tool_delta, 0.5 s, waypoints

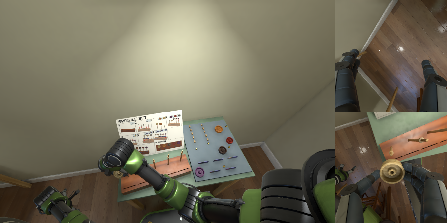R -234 672 201, 0 100 0, 100 0 2, 43, tips 0 -29 145, 12 31 146, -12 30 146. L -593 976 124, -33 91 25, 67 42 -61, 126, tips 0 75 145, 12 -74 147, -12 -74 147. Base. Head -9 49. Camera 1716, 0 75 66, 100 0 0

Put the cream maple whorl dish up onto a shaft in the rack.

R510500503500500500485t500510498i500490498m500491498 L500500500500500500500 B500500500
